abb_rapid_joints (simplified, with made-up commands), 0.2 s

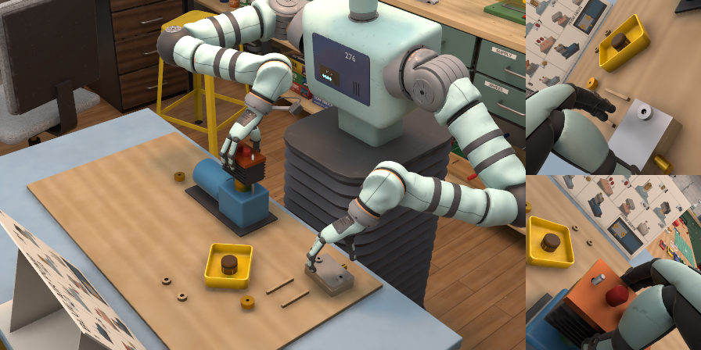R joints 89 33 -72 126 96 -130 153, 401 7 967, 1 3 -100, 100 -1 1, 52, tips 12 6 105, 18 70 105, 3 71 105. L joints 3 58 -3 133 73 -84 42, 390 289 862, 0 0 -100, -93 37 1, 77, tips 12 5 105, 18 -85 105, 3 -84 105. Torso joints 229. Base. Camera 1161 1010 1767, -53 -65 -55, -78 63 1
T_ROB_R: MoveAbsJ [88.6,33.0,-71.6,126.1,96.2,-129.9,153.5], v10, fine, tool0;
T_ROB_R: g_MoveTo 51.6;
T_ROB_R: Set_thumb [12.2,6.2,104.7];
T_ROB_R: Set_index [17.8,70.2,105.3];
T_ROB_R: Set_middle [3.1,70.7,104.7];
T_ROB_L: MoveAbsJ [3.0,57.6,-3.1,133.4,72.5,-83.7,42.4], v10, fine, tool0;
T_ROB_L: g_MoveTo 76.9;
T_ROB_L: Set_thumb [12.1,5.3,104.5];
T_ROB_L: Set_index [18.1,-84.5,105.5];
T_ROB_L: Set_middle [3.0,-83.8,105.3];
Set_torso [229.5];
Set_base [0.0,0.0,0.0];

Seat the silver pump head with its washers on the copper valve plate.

T_ROB_R: MoveAbsJ [88.4,32.8,-71.8,126.1,95.8,-129.8,153.5], v10, fine, tool0;
T_ROB_R: g_MoveTo 36.8;
T_ROB_R: Set_thumb [16.0,45.1,94.7];
T_ROB_R: Set_index [17.1,45.3,99.4];
T_ROB_R: Set_middle [3.8,56.8,101.1];
T_ROB_L: MoveAbsJ [2.8,57.1,-3.4,133.1,71.9,-83.3,41.9], v20, fine, tool0;
T_ROB_L: g_MoveTo 76.6;
T_ROB_L: Set_thumb [12.2,5.3,104.5];
T_ROB_L: Set_middle [3.0,-84.0,105.3];
Set_base [0.0,-0.1,0.0];
